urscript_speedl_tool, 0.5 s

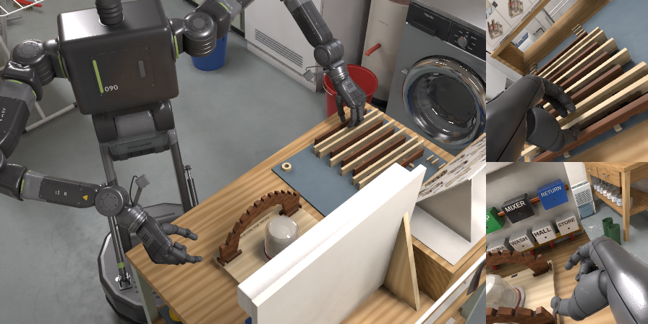R -141 1098 767, 80 57 18, 22 0 -98, 30, tips 15 16 124, 15 78 126, 7 44 74, -10 40 66, -21 39 60. L 298 1186 1298, 5 100 -7, -61 9 78, 20, tips 15 -29 124, 24 -64 125, 6 -64 125, -10 -40 66, -22 -39 60. Base. Camera 2107, -2 72 69, 100 2 0

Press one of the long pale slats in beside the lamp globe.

speedl(in_tool([0.000, 0.000, 0.000, 0.00, 0.00, 0.00]), a=5) # right
rq_move(174) # right
set_thumb([0.000, 0.000, 0.000]) # right
set_index([0.000, 0.000, 0.000]) # right
set_middle([0.000, 0.000, 0.000]) # right
set_ring([0.000, 0.000, 0.000]) # right
set_little([0.000, 0.000, 0.000]) # right
speedl(in_tool([0.001, -0.002, 0.002, 0.00, 0.00, 0.00]), a=5) # left
rq_move(202) # left
set_thumb([0.000, 0.000, 0.000]) # left
set_index([0.000, 0.000, 0.000]) # left
set_middle([0.000, 0.000, 0.000]) # left
set_ring([0.000, 0.000, 0.000]) # left
set_little([0.000, 0.000, 0.000]) # left
set_base([0.000, 0.000, 0.000])
